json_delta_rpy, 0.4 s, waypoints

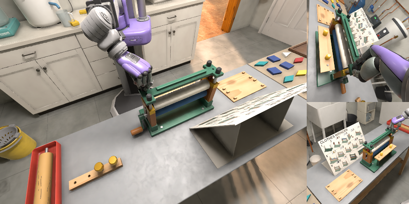R 614 189 241, 9 0 -100, 37 93 3, 11, tips 14 31 122, 24 55 121, 6 58 123, -8 29 65, -17 31 57. Base. Camera 991 240 586, -65 -4 -76, 2 100 -7

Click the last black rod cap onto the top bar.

{"arm": {"position": {"x": 0.0, "y": 0.6, "z": 1.7}, "rotation": {"roll": 0.0, "pitch": 0.1, "yaw": 0.0}, "grip": 0.00, "thumb": {"thumb_x": 2.2, "thumb_y": 6.0, "thumb_z": -1.7}, "index": {"index_x": 0.2, "index_y": 1.1, "index_z": 0.0}, "middle": {"middle_x": 0.0, "middle_y": -6.1, "middle_z": -2.9}, "ring": {"ring_x": -0.3, "ring_y": 0.4, "ring_z": -0.8}, "little": {"little_x": 0.0, "little_y": 0.0, "little_z": 3.0}}}
